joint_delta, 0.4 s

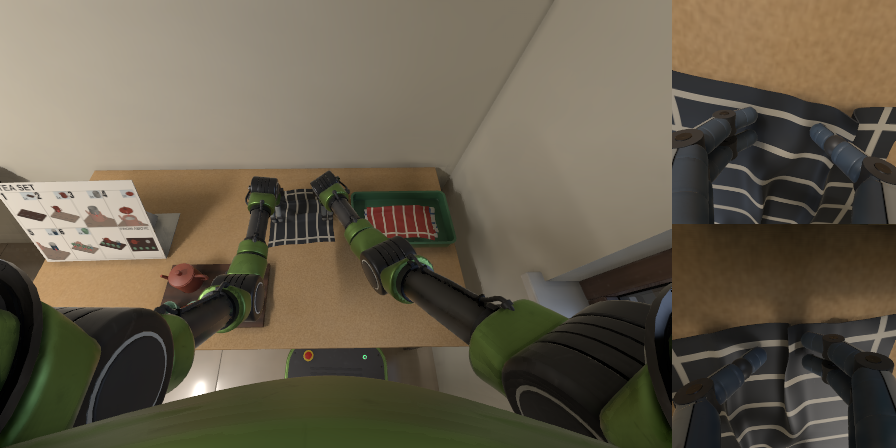R joints -28 34 44 -17 -46 -151, 637 51 781, -9 0 -100, -99 -12 9, 32, tips 0 -25 146, 12 24 147, -12 24 146. L joints 1 18 69 -7 -51 -169, 629 240 780, -6 0 -100, 98 16 -6, 49, tips 0 33 146, 12 -33 147, -12 -33 146. Torso joints 667. Base. Camera 100 3 1655, 48 1 -88, 2 -100 0

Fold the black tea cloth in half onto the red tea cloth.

R500501492498507503498t500501500i500499500m500501500 L500500495499505501493t500496500i500503500m500503500 B500500500
